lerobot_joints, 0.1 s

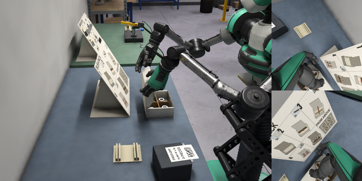R joints 52 29 -30 99 48 -93 124, 592 -113 193, 31 78 -54, 35 -62 -70, 59, tips 15 10 124, 24 84 125, 6 84 125, -10 40 66, -21 39 60. L joints 65 36 -50 98 57 -83 136, 589 72 192, 31 -79 -54, -34 -62 71, 59, tips 15 -10 124, 23 -83 125, 6 -84 125, -10 -40 67, -21 -39 59. Torso joints 286. Base. Camera 712 1135 717, -6 -88 -47, -100 8 -1
{"right_j1.pos": 51.8, "right_j2.pos": 29.4, "right_j3.pos": -29.5, "right_j4.pos": 98.8, "right_j5.pos": 47.6, "right_j6.pos": -93.1, "right_j7.pos": 123.6, "right_grip.pos": 61, "right_thumb_x.pos": 14.8, "right_thumb_y.pos": 10.0, "right_thumb_z.pos": 124.5, "right_index_x.pos": 23.7, "right_index_y.pos": 83.5, "right_index_z.pos": 125.4, "right_middle_x.pos": 6.3, "right_middle_y.pos": 83.9, "right_middle_z.pos": 125.1, "right_ring_x.pos": -9.9, "right_ring_y.pos": 40.1, "right_ring_z.pos": 66.2, "right_little_x.pos": -21.2, "right_little_y.pos": 39.2, "right_little_z.pos": 60.1, "left_j1.pos": 64.6, "left_j2.pos": 35.9, "left_j3.pos": -50.0, "left_j4.pos": 98.3, "left_j5.pos": 57.3, "left_j6.pos": -83.1, "left_j7.pos": 136.0, "left_grip.pos": 61, "left_thumb_x.pos": 15.0, "left_thumb_y.pos": -9.7, "left_thumb_z.pos": 124.1, "left_index_x.pos": 23.5, "left_index_y.pos": -83.3, "left_index_z.pos": 125.2, "left_middle_x.pos": 6.2, "left_middle_y.pos": -83.7, "left_middle_z.pos": 124.8, "left_ring_x.pos": -9.9, "left_ring_y.pos": -40.0, "left_ring_z.pos": 66.5, "left_little_x.pos": -20.9, "left_little_y.pos": -38.7, "left_little_z.pos": 59.3, "t1.pos": 286.4, "forward.pos": 0.0, "left.pos": 0.0, "turn_left.pos": 0.0}

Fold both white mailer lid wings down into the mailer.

{"right_j1.pos": 51.9, "right_j2.pos": 28.9, "right_j3.pos": -30.0, "right_j4.pos": 98.4, "right_j5.pos": 46.9, "right_j6.pos": -92.9, "right_j7.pos": 124.3, "right_grip.pos": 61, "right_thumb_x.pos": 14.6, "right_thumb_y.pos": 9.9, "right_thumb_z.pos": 124.4, "right_index_x.pos": 23.7, "right_index_y.pos": 83.7, "right_index_z.pos": 125.4, "right_middle_x.pos": 6.2, "right_middle_y.pos": 83.7, "right_middle_z.pos": 125.1, "right_ring_x.pos": -9.9, "right_ring_y.pos": 40.1, "right_ring_z.pos": 66.2, "right_little_x.pos": -21.5, "right_little_y.pos": 39.2, "right_little_z.pos": 59.8, "left_j1.pos": 64.9, "left_j2.pos": 35.1, "left_j3.pos": -50.6, "left_j4.pos": 97.6, "left_j5.pos": 56.7, "left_j6.pos": -83.6, "left_j7.pos": 136.6, "left_grip.pos": 61, "left_thumb_x.pos": 15.1, "left_thumb_y.pos": -9.4, "left_thumb_z.pos": 124.1, "left_index_x.pos": 23.5, "left_index_y.pos": -82.8, "left_index_z.pos": 125.2, "left_middle_x.pos": 7.0, "left_middle_y.pos": -84.0, "left_middle_z.pos": 125.1, "left_ring_x.pos": -10.3, "left_ring_y.pos": -39.5, "left_ring_z.pos": 66.4, "left_little_x.pos": -21.1, "left_little_y.pos": -38.7, "left_little_z.pos": 59.8, "t1.pos": 286.4, "forward.pos": -0.1, "left.pos": -0.1, "turn_left.pos": 0.0}
